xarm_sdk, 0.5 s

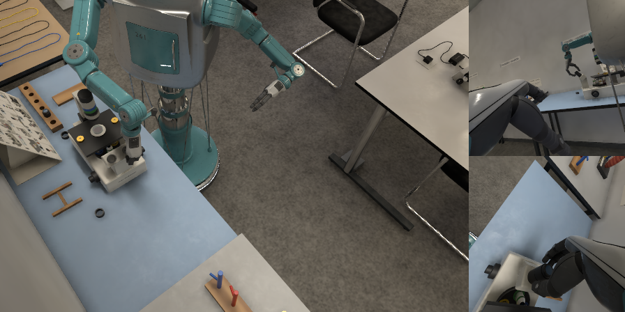R 465 29 224, -30 -51 -81, 73 42 -54, 42, tips 16 18 124, 22 75 125, 4 75 126. L 45 399 150, 46 -58 -67, -83 -1 -55, 96, tips 15 12 123, 21 -106 124, 4 -106 125. Base. Camera 1173 556 1471, -54 -11 -84, -28 96 6
right.set_servo_cartesian([465.1, 28.9, 224.0, -146.3, 14.3, 129.2])
right.set_gripper_position(373)
right.move_thumb(15.6, 17.9, 124.4)
right.move_index(21.5, 74.8, 125.2)
right.move_middle(4.1, 75.4, 125.7)
left.set_servo_cartesian([45.2, 399.4, 150.1, -140.6, -29.2, -111.0])
left.set_gripper_position(850)
left.move_thumb(15.2, 12.0, 123.1)
left.move_index(21.2, -105.7, 124.2)
left.move_middle(4.1, -106.2, 125.3)
base.move(0.0, 0.0, 0.0)

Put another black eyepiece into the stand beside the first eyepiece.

right.set_servo_cartesian([476.2, 40.0, 251.7, -146.3, 13.7, 130.1])
right.set_gripper_position(375)
right.move_thumb(15.7, 17.8, 124.4)
right.move_index(21.5, 75.8, 125.2)
right.move_middle(4.2, 75.5, 125.7)
base.move(0.1, 0.1, 0.0)
